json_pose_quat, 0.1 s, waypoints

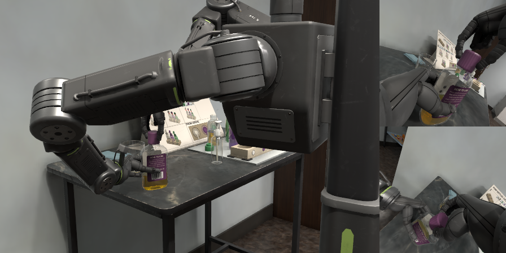R 431 -55 154, 1 0 -100, 97 -22 1, 27, tips 12 19 104, 20 59 105, 5 58 105, -8 36 47, -18 35 43. L 436 -55 61, -54 -79 -30, -80 59 -12, 38, tips 15 -11 105, 17 -62 106, 3 -61 105, -10 -60 102, -23 -57 92. Base. Camera -206 798 397, 51 -84 -20, -85 -52 -1
{"right": {"position": [0.431, -0.055, 0.154], "rotation": [0.005, 0.782, 0.624, 0.003], "gripper": 0.027, "thumb": [0.012, 0.019, 0.104], "index": [0.020, 0.059, 0.105], "middle": [0.005, 0.058, 0.105], "ring": [-0.008, 0.036, 0.047], "little": [-0.018, 0.035, 0.043]}, "left": {"position": [0.436, -0.055, 0.061], "rotation": [0.505, 0.333, -0.734, 0.308], "gripper": 0.038, "thumb": [0.015, -0.011, 0.105], "index": [0.017, -0.062, 0.106], "middle": [0.003, -0.061, 0.105], "ring": [-0.010, -0.060, 0.102], "little": [-0.023, -0.057, 0.092]}, "base": [0.000, 0.000, 0.000]}

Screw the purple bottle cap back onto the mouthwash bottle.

{"right": {"position": [0.430, -0.054, 0.154], "rotation": [0.007, 0.782, 0.623, 0.002], "gripper": 0.012, "thumb": [0.013, 0.024, 0.103], "index": [0.019, 0.056, 0.104], "middle": [0.005, 0.055, 0.104], "ring": [-0.009, 0.036, 0.048], "little": [-0.018, 0.034, 0.043]}, "left": {"position": [0.436, -0.055, 0.062], "rotation": [0.505, 0.334, -0.734, 0.307], "gripper": 0.023, "thumb": [0.014, -0.043, 0.097], "index": [0.017, -0.047, 0.102], "middle": [0.004, -0.052, 0.103], "ring": [-0.010, -0.058, 0.102], "little": [-0.023, -0.056, 0.092]}}
